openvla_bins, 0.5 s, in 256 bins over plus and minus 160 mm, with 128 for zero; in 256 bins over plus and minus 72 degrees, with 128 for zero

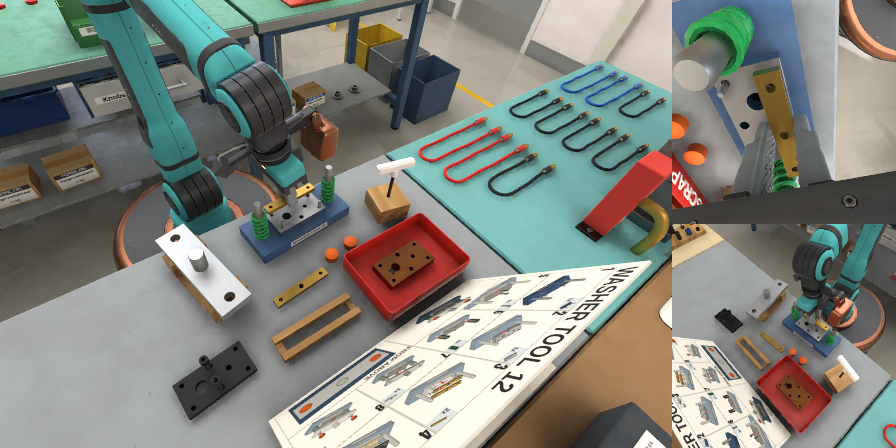R -93 -54 687, 9 53 84, -63 -62 46, 18. Camera 575, 6 -63 -77

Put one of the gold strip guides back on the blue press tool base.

128 131 131 128 128 128 0
